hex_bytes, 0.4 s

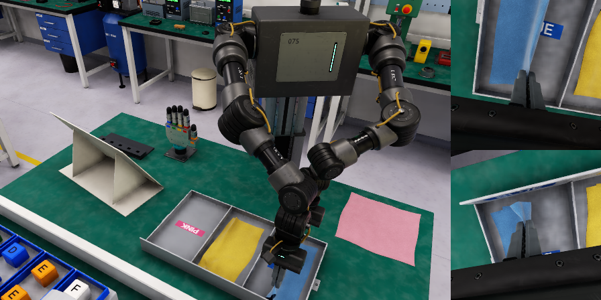R 154 858 554, -12 97 -23, -88 0 47, 2. L 238 857 711, -12 97 -22, -88 0 47, 2. Base. Camera 924, 1 59 81, 100 -1 0

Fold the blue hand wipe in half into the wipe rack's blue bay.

7D78D38AA800800800FB97CE8D38B6800800800FA3800800800
